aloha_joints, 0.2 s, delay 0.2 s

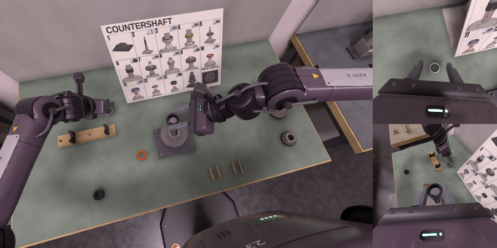R joints 83 46 -92 126 -36 -11 -91, 417 64 1078, 24 73 -64, 95 -31 -1, 37. L joints 46 56 -53 86 -54 -21 -99, 608 300 923, 48 -16 -87, -31 -95 0, 60. Torso joints 806. Base. Camera 222 103 1577, 33 -13 -94, -26 -96 5
[0.795, 0.977, -0.924, 1.507, -0.936, -0.375, -1.728, 0.55, 1.445, 0.799, -1.611, 2.193, -0.620, -0.197, -1.595, 0.34, 0.806, 0.000, 0.000, 0.000]

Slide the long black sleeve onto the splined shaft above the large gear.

[0.795, 0.977, -0.924, 1.507, -0.936, -0.375, -1.728, 0.55, 1.398, 0.800, -1.640, 2.175, -0.574, -0.217, -1.659, 0.25, 0.806, 0.000, 0.000, 0.000]
